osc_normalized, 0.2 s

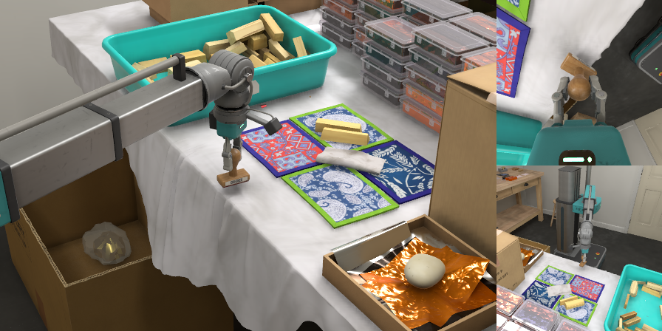R 313 -800 70, 0 0 -100, -57 82 0, 29. Camera -865 -162 888, 74 -42 -53, -50 -87 -1

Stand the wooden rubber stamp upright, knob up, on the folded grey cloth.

[0.000, 0.000, 0.064, 0.000, 0.000, 0.000, 1.00]
